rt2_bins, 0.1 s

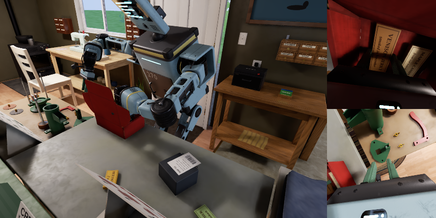R 440 -341 946, 34 0 -94, 0 -100 0, 30. L 374 27 819, 0 0 -100, 22 -98 0, 54. Base. Camera 817 826 1424, -59 -64 -48, -74 67 2

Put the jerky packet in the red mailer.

0 128 128 128 128 128 128 186 128 128 128 128 128 128 92 128 128 128
